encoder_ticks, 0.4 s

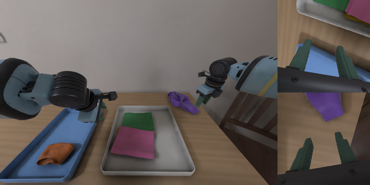R joints 141 44 -104 74 98 -85 7, 646 -347 872, 12 -1 -99, 36 -93 5, 42. L joints 151 42 -107 120 77 -72 -10, 547 161 895, 50 -4 -87, -87 0 -50, 45. Torso joints 270. Base. Head 0 32. Camera 244 0 1192, 85 0 -53, 0 -100 0
3656,2554,866,2891,3160,1083,2128,42,3764,2530,834,3414,2926,1224,1932,45,270,0,0,2048,2048,2412

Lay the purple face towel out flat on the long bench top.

3647,2548,867,2875,3160,1087,1935,39,3777,2528,821,3414,2933,1232,1933,45,269,0,0,2048,2048,2413
